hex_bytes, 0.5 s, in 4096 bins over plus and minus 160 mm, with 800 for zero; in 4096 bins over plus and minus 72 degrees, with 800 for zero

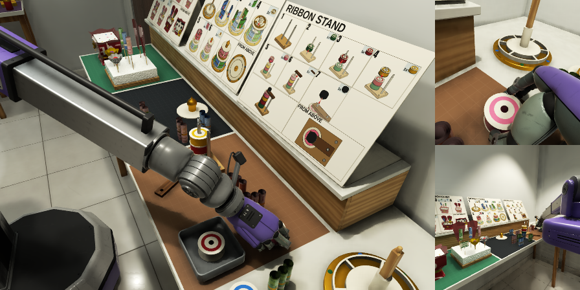R 119 596 454, 32 88 34, 73 0 -68, 51, tips 16 15 122, 23 81 123, 6 80 122, -9 31 77, -18 32 69. Base. Camera 616, 0 61 79, 100 0 0

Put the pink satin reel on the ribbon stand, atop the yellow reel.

87880470D7F47FF81AA098057FB8057FA7EB7F27F67F07FD8037F17CB8137E67B0800800800
